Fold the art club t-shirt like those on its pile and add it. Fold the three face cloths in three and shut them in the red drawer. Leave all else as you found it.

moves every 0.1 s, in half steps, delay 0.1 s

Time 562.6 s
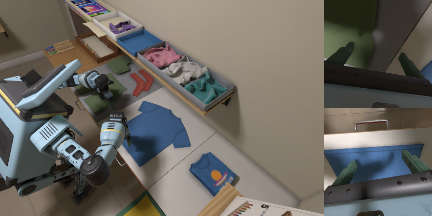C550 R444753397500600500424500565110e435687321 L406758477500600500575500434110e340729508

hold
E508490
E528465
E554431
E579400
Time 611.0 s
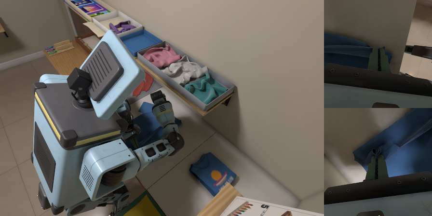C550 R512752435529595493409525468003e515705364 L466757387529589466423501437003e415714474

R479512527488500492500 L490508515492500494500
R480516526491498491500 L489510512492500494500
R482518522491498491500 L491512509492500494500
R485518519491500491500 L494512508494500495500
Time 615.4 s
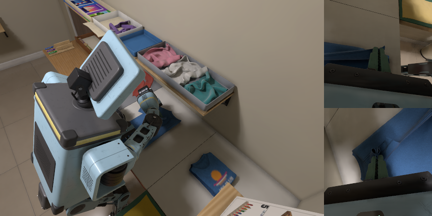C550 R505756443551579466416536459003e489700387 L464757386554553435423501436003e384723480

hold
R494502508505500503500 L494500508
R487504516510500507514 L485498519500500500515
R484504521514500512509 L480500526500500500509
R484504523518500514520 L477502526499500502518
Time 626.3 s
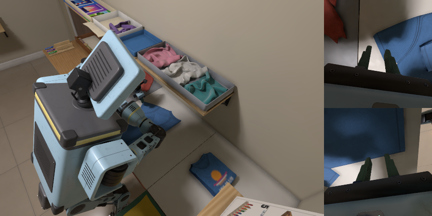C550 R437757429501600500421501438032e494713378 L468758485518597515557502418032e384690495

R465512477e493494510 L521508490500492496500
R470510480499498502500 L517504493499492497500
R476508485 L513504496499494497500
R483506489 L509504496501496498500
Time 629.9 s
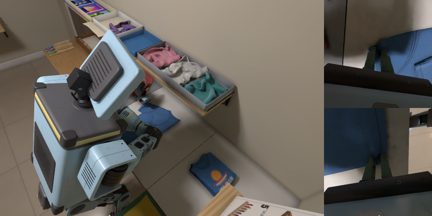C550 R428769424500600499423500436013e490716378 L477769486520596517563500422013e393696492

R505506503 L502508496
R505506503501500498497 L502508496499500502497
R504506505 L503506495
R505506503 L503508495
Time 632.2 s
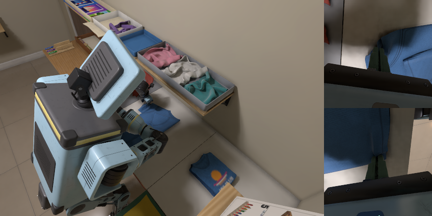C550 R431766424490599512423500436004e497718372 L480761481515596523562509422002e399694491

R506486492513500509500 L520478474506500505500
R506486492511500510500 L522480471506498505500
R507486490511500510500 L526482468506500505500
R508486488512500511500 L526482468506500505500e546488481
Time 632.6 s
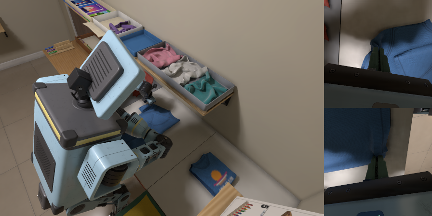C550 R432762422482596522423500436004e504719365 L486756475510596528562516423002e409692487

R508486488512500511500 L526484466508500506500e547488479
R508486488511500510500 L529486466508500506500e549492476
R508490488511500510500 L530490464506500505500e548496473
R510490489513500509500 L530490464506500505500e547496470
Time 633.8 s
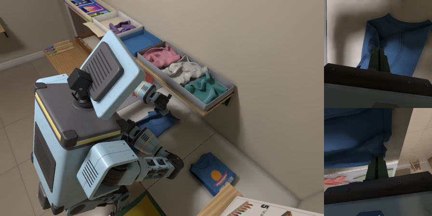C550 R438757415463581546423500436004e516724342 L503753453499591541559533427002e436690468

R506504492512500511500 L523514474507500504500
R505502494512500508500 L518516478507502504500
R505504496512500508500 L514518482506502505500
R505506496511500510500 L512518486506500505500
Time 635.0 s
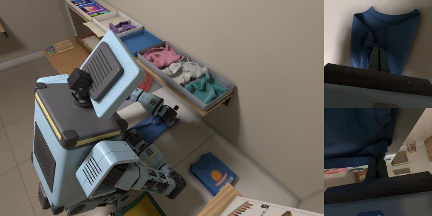C550 R440760412450562561423500436004e517728320 L510763444491585551555547431002e448696448

hold
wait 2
R501500498 L500498500
R504498493 L503496499
R509496487500500500515 L505492496500500500515
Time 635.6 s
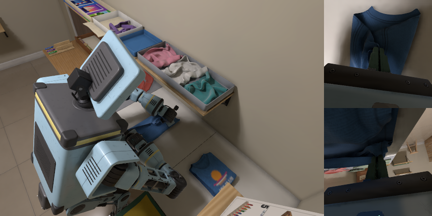C550 R440760412450562561423500436004e518728320 L510763445491585551556547431002e448696448

R514494482500500500508 L508492488496500498508e505488494
R518494478500500500517 L514494482494500495508
R522492475496500495500 L520494479491500491500
R524490472491500491518 L521494473488500489513
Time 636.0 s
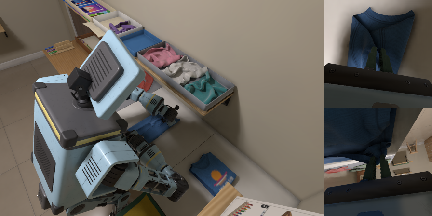C550 R443759409450562561423500436017e520725316 L512761442493587549556544430010e448694447

R523482474488500489500 L520486470484500487500
R522476475482500486505 L515480467482500486507
R518472478479500484500 L509474471480500483500
R514472482481500485500 L502472474481500484500
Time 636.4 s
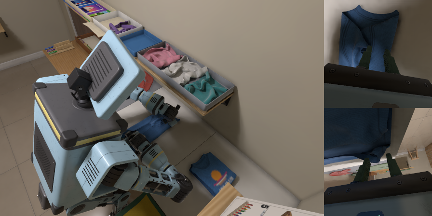C550 R448755403456571555423501437040e524720315 L516758436501592539560531426030e448694448

R508482488488500489500 L498480486488500489500
hold
hold
hold
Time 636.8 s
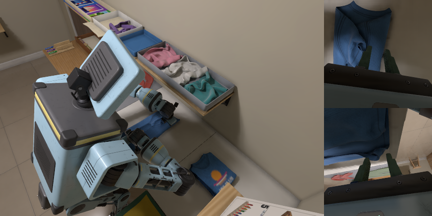C550 R450751400461579548423501437040e526716320 L516754432509595531562519424030e445693454

R495500509496500498500 L497500505499502502500
R489500517494500495500 L494500511497504501495
R484500521490498493500 L493498514
R484502523488498492494 L490498515497504501500
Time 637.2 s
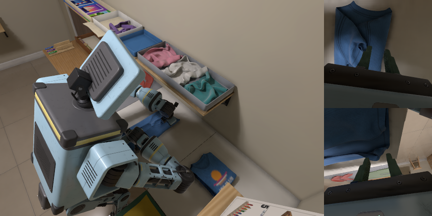C550 R449752402463581546423500437040e525717325 L516754433509595530561519423027e445693455

R481504528486500488500 L488498519496506500500
R477506531485500485500 L488498523496508500493
R477506535483500485500 L484500526496508500500e479494532
R477506535481500485490 L484500526494508499495e478494534
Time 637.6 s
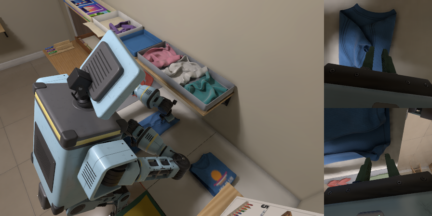C550 R445752408470588537423501436034e522717341 L513754437510596527557517420018e441693460

R475504534479500484500 L483500527494508499500
R474502536480500483500e457476592 L481500528494510499496
R474502536480500483500 L477500526496510500500
R475506535480500483500 L477502526495510502500
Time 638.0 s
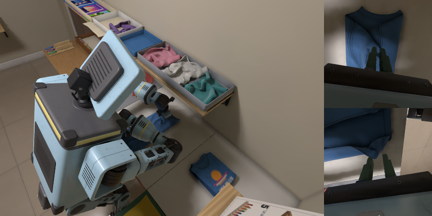C550 R439753415481595523423500436024e513713360 L510754443512597522552513416009e436693468

R474512534481500484500 L477508526495514502500
R473518535483500485500 L475514527496518500500
R475526535484500487500 L475520526496518500500
R480532530486500488500 L480524521496516500503
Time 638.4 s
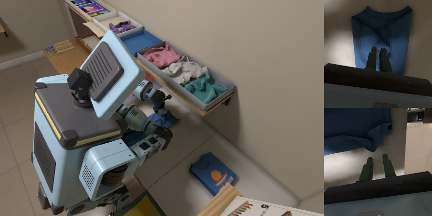C550 R434756423493599509423500436024e501710375 L505755449514598517543510410009e429694474

R490534515489500490500 L488526510497514501503
R495532504492500494500 L496526503498508499503
R503532495 L501526498498504499496
R505530491 L505524496
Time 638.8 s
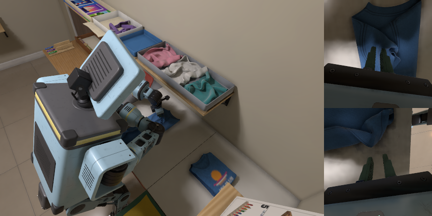C550 R431763427500600500423500436024e493710381 L502761452516598513534507406013e424696477

R507520490 L506516492
R508508488 L506510492e511498492
R512500486 L507504490
R515498483 L510500489
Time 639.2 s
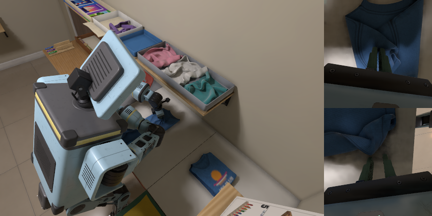C550 R432767425500600500423500436024e494712379 L503765451516598513533507406006e425698475

R516498481 L514502487
R517498480 L516500486
R516496477 L515500483
R517496475 L515500485
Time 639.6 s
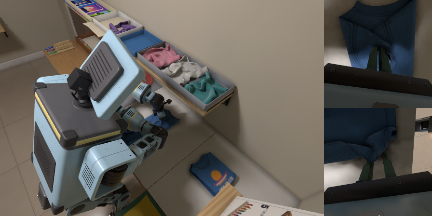C550 R436767421500600500423500436024e498713376 L506765448516598513533507406006e428698473

R517498475 L515500483
R517500475e523496485 L515500485
R516500474 L515500483
R516500474 L515500485
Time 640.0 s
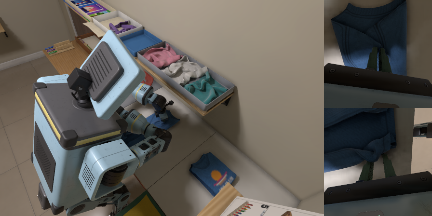C550 R439767415500600500423500436024e503712372 L509765444516598513533507406006e431698470

R517500475 L515500485
R517502475 L515502483
R517502475 L515502483
R516500477 L514500482
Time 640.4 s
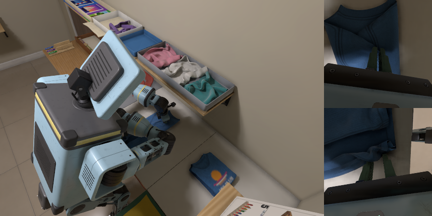C550 R443767410500600500423500436024e508713368 L512765441516598513533507406006e435699466

R514500478 L512500486
R511500479 L510502485
R509500482 L509502487
R510500485 L508502488
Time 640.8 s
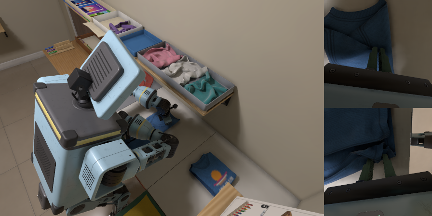C550 R446767405500600500423500436024e511713364 L515765438516598513533507406006e437699463

R509500487 L509500491
R506500489 L507500495
R503502495
hold
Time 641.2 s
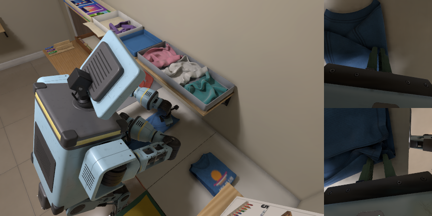C550 R448767402500600500423500436024e513713361 L516765436516598513533507406006e439699460

R500500500
hold
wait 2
R498492499 L498494499
R498482499 L498488499
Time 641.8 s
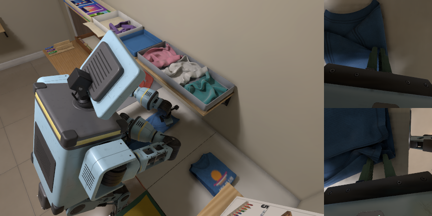C550 R448767402500600500423500436024e513713361 L517765436516598513533507406006e439699460

R498470499 L496478498e502482505
R501466498 L496474500500500500504
R500466500501502498500 L492472503
R498470499 L489476503
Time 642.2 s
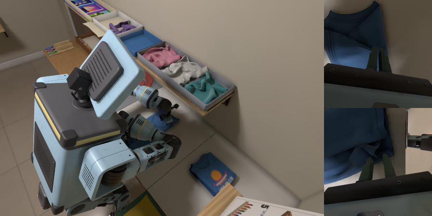C550 R448761402500600500423500436024e514710362 L516761435516598513533507406007e439696462

R501474498500508500500 L487476507501498498500
R506480497500514500500 L485480508503498499506
R515484492500518500500 L480484512503500499500
R523484490500522500506 L477484515
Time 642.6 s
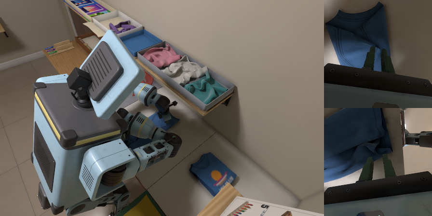C550 R448755401500600500420501441024e514709363 L513756437516598514534508406016e437694465

R532486485500524500500e525490474 L471484521501500498500
R541488478500522500500e534478468 L467484525501500498506
R549488476500522500500e538478457 L462488530
R556490475500522500500e537484447 L457490534501500498500
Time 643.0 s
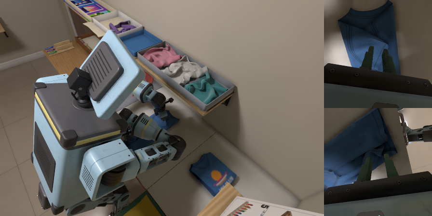C550 R455752398500600500411501455030e520706357 L507753441518597515534508406022e431693472

R565492471500522500500 L453490539
R570494464500524500500 L451492542503500499508
R570496464500522500500 L449494541e448488539
R569500466498520499500 L449496541
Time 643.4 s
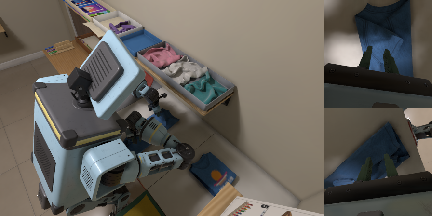C550 R469750391500600501404501471030e528703343 L497750449519597516534509406030e421692481

R557500473498516499500 L457498534500500500500
R541500481500510500500 L467500525
R524500488500506500500 L481500515
hold
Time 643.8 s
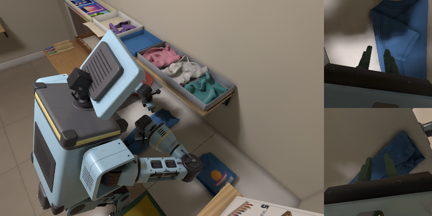C550 R481750385500600500402500483030e533701329 L487750456520597516534509406030e411691487

hold
hold
R485504508500490500500
R466508514500480500506
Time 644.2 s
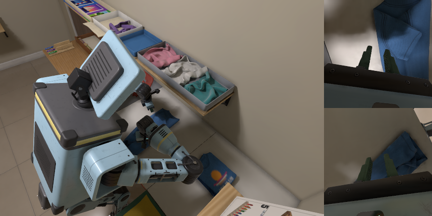C550 R482750385500600500401500483030e533700327 L487750457519597516534509406030e410691487

R452510518500474500500
R444512521500470500500
R442512521500468500500
R440510521500468500509
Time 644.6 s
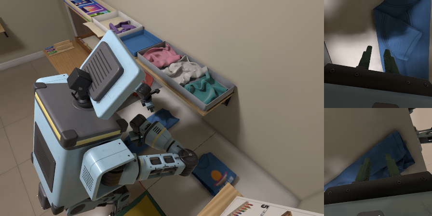C550 R471753389500600500407500463036e530703337 L487750457519597516534509406030e410691487

R440510521500468500500e472506562
R442512521500468500500e470504561
R450512519500474500500
R459508515500480500500
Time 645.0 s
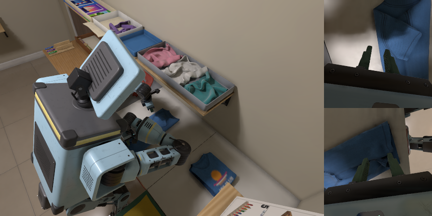C550 R457755394501600500419501441045e522706353 L487750457519597516534509406030e410691487

R478504509500488500500
hold
hold
hold
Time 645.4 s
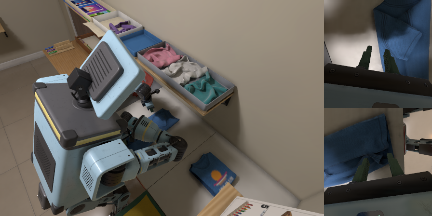C550 R454756395501600500423501436045e520706356 L487750457519597516534509406030e410690487

R498500499
hold
R500500500500502500500
R500500500500504500500
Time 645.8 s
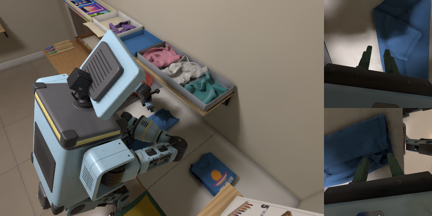C550 R454756395501600500423501437045e520706356 L487750457519597516534509406030e410691487

R498500499500508500500
R496500498500510500500
R496500498500512500500
R496500498500514500500
